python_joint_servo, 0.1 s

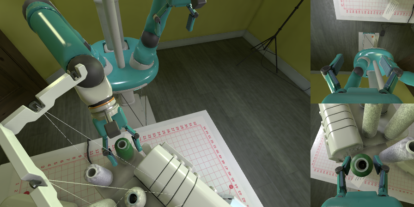R joints -20 38 68 -29 43 15, 690 -60 279, 63 16 -76, 24 -97 0, 61. L joints -28 16 58 -19 114 21, 405 170 436, 0 0 -100, 0 -100 0, 96. Torso joints 589. Camera 810 -31 684, -52 20 -83, 30 95 4
right.servo_j([-0.357, 0.656, 1.190, -0.503, 0.745, 0.263])
right.gripper.move(0.061)
left.servo_j([-0.491, 0.276, 1.017, -0.338, 1.996, 0.373])
left.gripper.move(0.096)
torso.move(0.589)

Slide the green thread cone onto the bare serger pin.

right.servo_j([-0.363, 0.636, 1.208, -0.506, 0.749, 0.270])
left.servo_j([-0.492, 0.275, 1.018, -0.338, 1.996, 0.373])
